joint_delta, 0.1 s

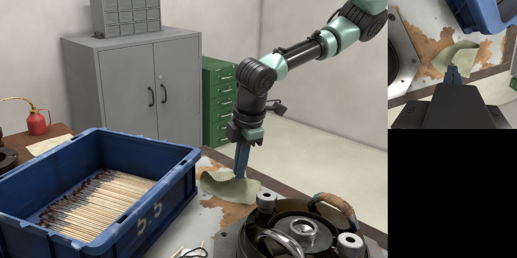R joints 103 41 -139 110 14 -80 12, 299 -60 841, 9 -18 -98, 45 -87 21, 1. Torso joints 791. Camera 324 716 1276, 9 -92 -39, -100 -9 -2

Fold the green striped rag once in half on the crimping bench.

R493483472475467511530499
